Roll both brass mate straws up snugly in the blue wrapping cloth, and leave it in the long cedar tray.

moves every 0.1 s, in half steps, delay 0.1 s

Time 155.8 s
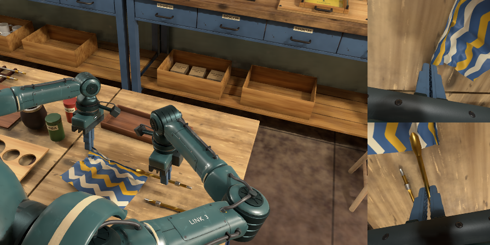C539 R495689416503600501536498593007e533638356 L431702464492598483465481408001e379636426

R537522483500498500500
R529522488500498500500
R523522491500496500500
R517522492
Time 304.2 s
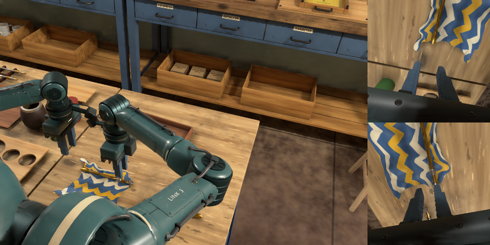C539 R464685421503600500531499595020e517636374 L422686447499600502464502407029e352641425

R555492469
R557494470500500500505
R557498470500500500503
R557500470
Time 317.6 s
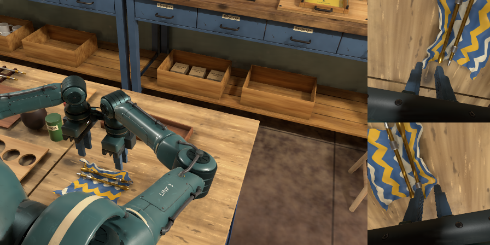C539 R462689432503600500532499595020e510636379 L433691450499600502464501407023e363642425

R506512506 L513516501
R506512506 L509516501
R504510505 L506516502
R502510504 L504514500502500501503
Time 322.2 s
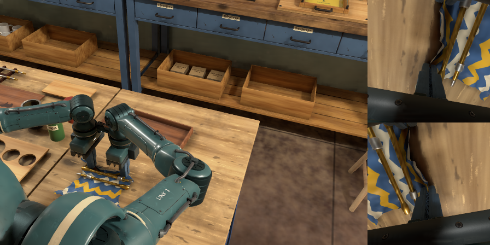C539 R463701433503600501532498595002e507641378 L436704449499600502464502407002e367648422

R500506496 L498506496
R500508496
R500508496497500501505 L499508497500500500505
R499506497
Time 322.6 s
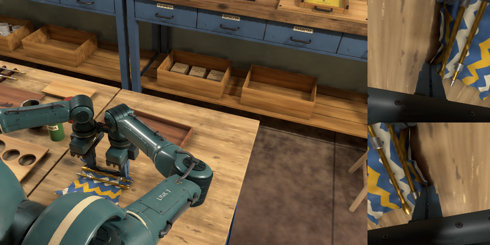C539 R463701433503600501531498595002e508641377 L436704448499600502464502407002e366648422

L498506499
hold
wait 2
R501504498503502499500 L498502499
R499500497506502499500 L498498496502500501500
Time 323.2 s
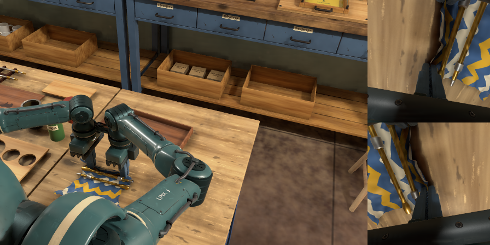C539 R463701432503600500531499595002e508641378 L436704448499600503464502407002e366648422

R499496497507502497500 L498494496506500499500
R499494497508500498500 L498492499507500497500
R501492498508500498500 L500492500508500498500
R499492497508500498500 L499492497508500498500
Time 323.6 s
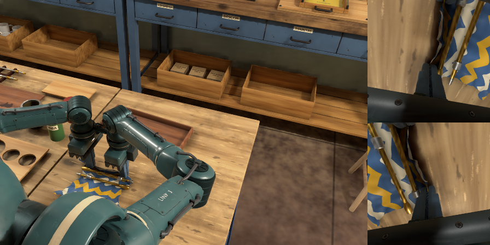C539 R463700432505600505532494594002e510641376 L435703448500600505464505407002e364648422

R499490497509500496500 L500492496509500496500
R498490496512500496500 L498492496510500495500
R499492494513500494500 L499492494512500496500
R498494492513500494500 L497492493515500495500
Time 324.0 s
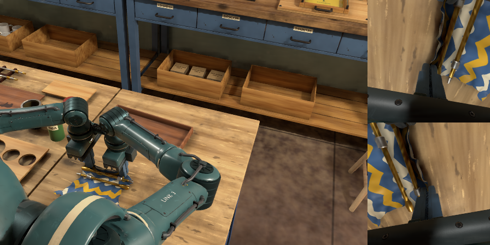C539 R463699431507599512532486594002e512641375 L435702447502599512464512407002e362648422

R498494492513500494500 L496494491515500495500
R496496491515500495500 L498496489515500495500
R498496489516500494500 L498496489515500495500
R497498486516500494500 L496496488516500494500
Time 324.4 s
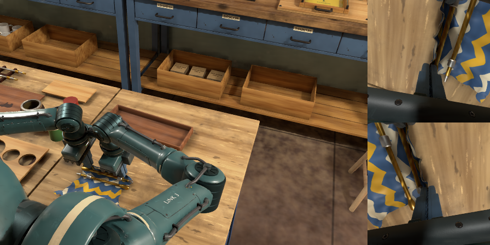C539 R462698429511597522531476592002e515641373 L435700445506597523465523409002e358649422

R494496487518500495500 L494496487519500493500
R494498487518500495500 L492498486519500493500
R495498485518500495500 L495498485518500495500
R494498484519500493500 L495498485518500495500
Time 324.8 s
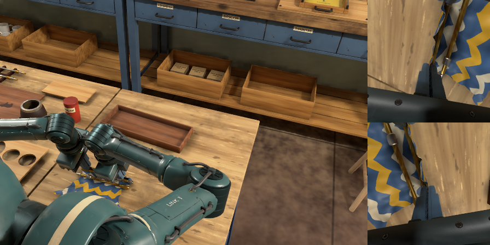C539 R461698426515593534530463588002e517642371 L434699443510593535466536413002e354650421

R494500484519500493500 L494500487518500495500
R496500488516500494500 L494502487518500495500
R496500488516500494500 L496502488518500495500
R496500488516500494500 L496502488516500494500
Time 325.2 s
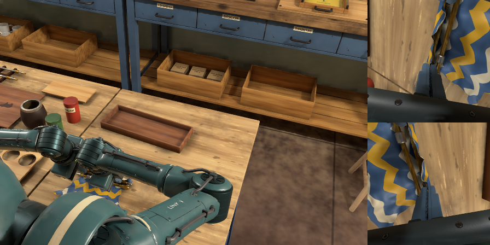C539 R460699423519587546528450582002e518644369 L432699440514587547468549419002e351652419

R495502485516500494500 L496502488516500494500
R496502488515500495500 L497502486515500495500
R495502492509500496500e500500500 L498500492509500496500
L499502497
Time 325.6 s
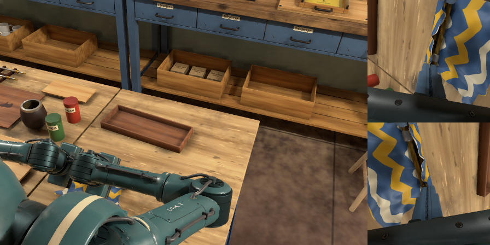C539 R459699420523580555526440576002e518646368 L432699437518581557471559425002e349655417

hold
hold
hold
hold
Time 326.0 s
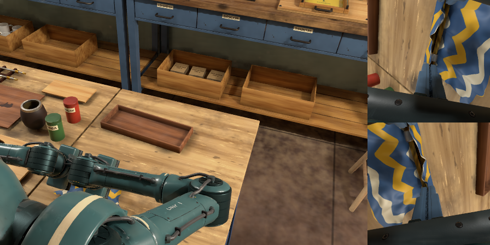C539 R459700420523579556525439575002e518645368 L432699437518580558471560426002e349655417

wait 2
R499500497503500499500 L499500497503500499500
R496502495507498500500 L499500494508502498500
R495504492510498499500 L498502492511502498500
R495504492509500496500 L498502492510500495500
R496504491509500496500 L496502491509500496500
